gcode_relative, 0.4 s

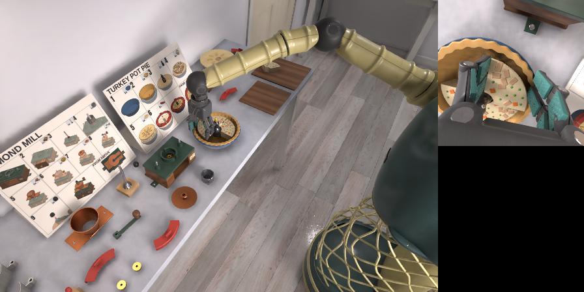R 866 213 925, 0 0 -100, 100 -2 0, 71. Base. Camera 314 902 1822, 37 -55 -75, -83 -56 0

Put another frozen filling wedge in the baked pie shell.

G91 G1 X0.1 Y0.0 Z1.7 A0.0 B0.0 C0.0 S85.8
